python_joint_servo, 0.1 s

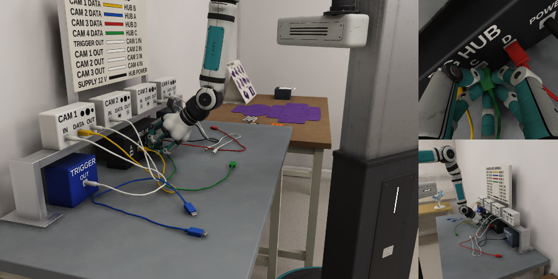R joints -73 74 97 -148 41 -5, 324 564 41, 52 53 -67, -48 -47 -74, 21, tips 0 -23 146, 19 -5 147, 9 13 147, -10 13 146, -14 -5 146. Torso joints 930. Base. Camera -751 934 401, 85 -45 -29, -47 -88 0
arm.servo_j([-1.270, 1.299, 1.695, -2.588, 0.711, -0.095])
arm.gripper.move(0.021)
arm.move_thumb(0.000, -0.023, 0.146)
arm.move_index(0.019, -0.005, 0.147)
arm.move_middle(0.009, 0.013, 0.147)
arm.move_ring(-0.010, 0.013, 0.146)
arm.move_little(-0.014, -0.005, 0.146)
torso.move(0.930)
base.move(0.000, 0.000, 0.000)

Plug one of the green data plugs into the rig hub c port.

arm.servo_j([-1.264, 1.282, 1.708, -2.595, 0.706, -0.097])
arm.gripper.move(0.001)
arm.move_thumb(0.000, -0.013, 0.143)
arm.move_index(0.008, -0.003, 0.143)
arm.move_middle(0.006, 0.009, 0.143)
arm.move_ring(-0.007, 0.009, 0.142)
arm.move_little(-0.009, -0.003, 0.143)
